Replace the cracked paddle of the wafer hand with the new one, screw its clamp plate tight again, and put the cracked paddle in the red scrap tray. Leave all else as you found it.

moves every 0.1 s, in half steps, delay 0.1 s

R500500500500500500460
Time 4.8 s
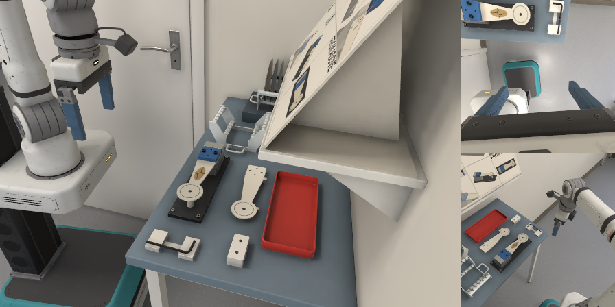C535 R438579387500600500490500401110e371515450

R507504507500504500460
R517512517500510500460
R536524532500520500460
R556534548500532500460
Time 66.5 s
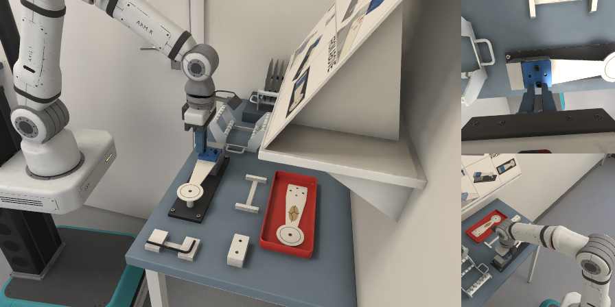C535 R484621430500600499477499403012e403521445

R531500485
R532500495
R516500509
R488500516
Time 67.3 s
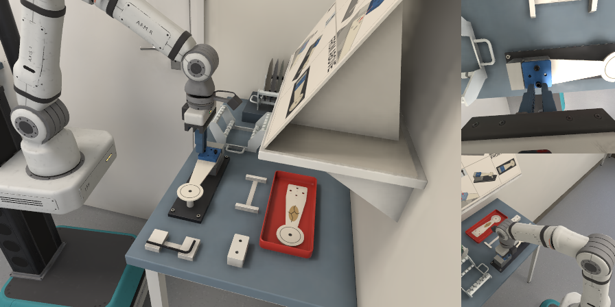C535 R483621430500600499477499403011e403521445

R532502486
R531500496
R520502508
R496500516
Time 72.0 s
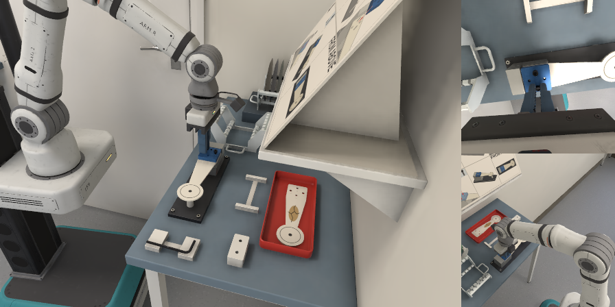C535 R486621429500600500469500405007e405522445

hold
hold
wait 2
R500500500500500500510
R500500500500500500508
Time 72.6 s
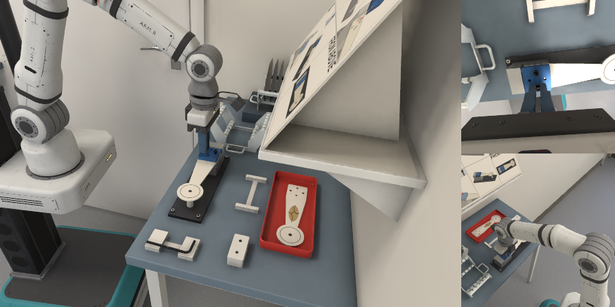C535 R486621429500600500474500403007e405522445

hold
hold
hold
hold
R500496500500492500500
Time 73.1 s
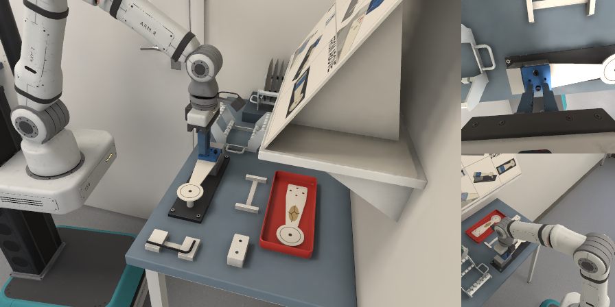C535 R486621429500600500474500403015e405522445

R500490500500478500500
R504484498500454500503
R514482497500428500500
R525486494500410500500
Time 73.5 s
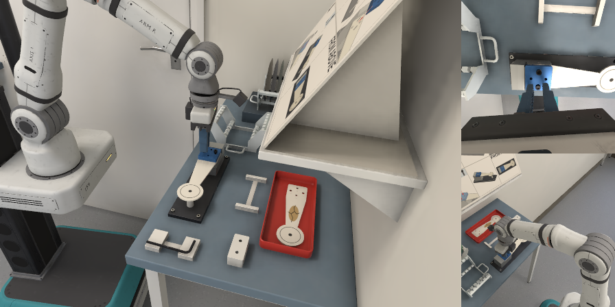C535 R486619429500600500496500400016e404522445

R537494491500402500500
R535504492500400500500
R522514494501398501500
R510518498503410500500
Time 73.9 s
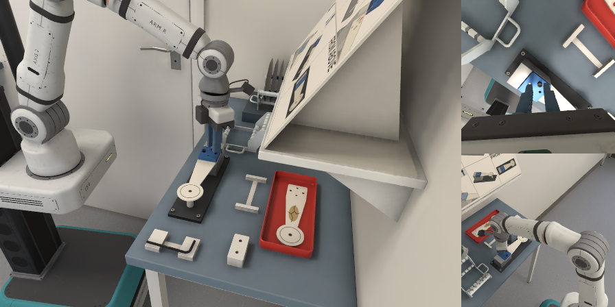C535 R493618427500600500559500419018e409524444

R501516499501432499500
R500510500499458499481
hold
R500500500500496500500
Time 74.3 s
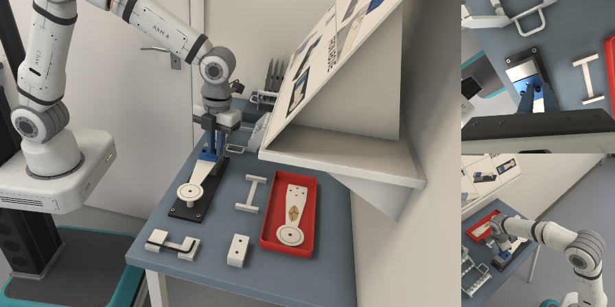C535 R493621427500600500587500451010e411525443

hold
hold
R500500500500500500500
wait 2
R500500500500548500500
R500500500500596500500
